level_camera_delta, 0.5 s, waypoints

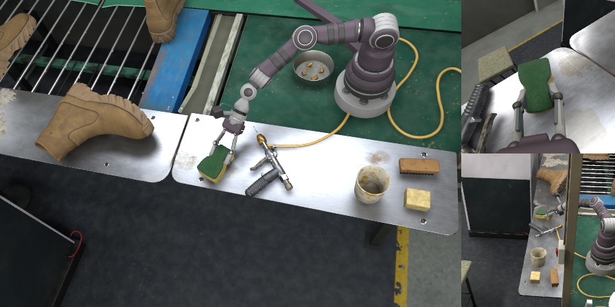R -123 910 511, -46 61 -64, -81 0 58, 37. Camera 939, -9 87 49, 99 10 0

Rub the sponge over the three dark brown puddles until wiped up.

R594452477499469500497
